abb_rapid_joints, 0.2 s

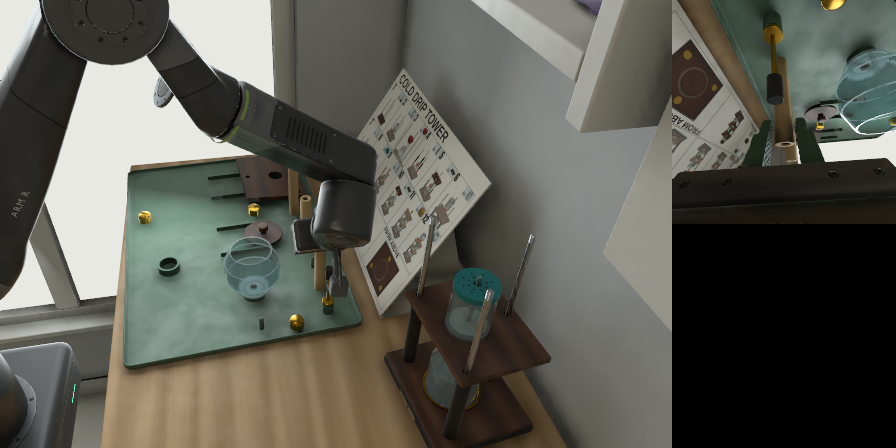R joints -12 47 79 49 56 -107, 571 209 111, 0 64 -76, -100 0 0, 26. Torso joints 511. Base. Camera 416 -498 734, 19 76 -62, 97 -22 3
MoveAbsJ [-12.0,46.6,79.2,49.3,56.2,-107.2], vmax, fine, tool0;
g_MoveTo 25.9;
Set_torso [511.3];
Set_base [0.0,0.0,0.0];

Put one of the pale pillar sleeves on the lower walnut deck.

g_MoveTo 0.0;
Set_base [-0.1,0.0,0.0];
